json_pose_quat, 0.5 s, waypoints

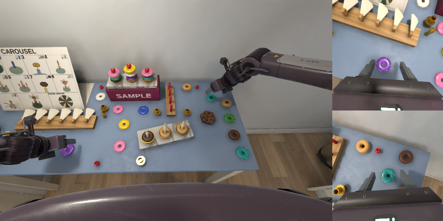R 621 -270 65, 39 16 -91, 38 -93 0, 70. L 352 414 63, 41 9 -91, 21 -98 0, 70. Base. Head -2 56. Camera 125 -2 626, 56 -2 -83, -4 -100 0
{"right": {"position": [0.621, -0.270, 0.065], "rotation": [0.042, -0.958, -0.187, -0.212], "gripper": 0.070}, "left": {"position": [0.352, 0.414, 0.063], "rotation": [0.023, -0.971, -0.105, -0.213], "gripper": 0.070}, "base": [0.000, 0.000, 0.000], "head": [-0.036, 0.979]}

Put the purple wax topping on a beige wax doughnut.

{"left": {"position": [0.348, 0.429, 0.059], "rotation": [0.024, -0.971, -0.105, -0.214]}}
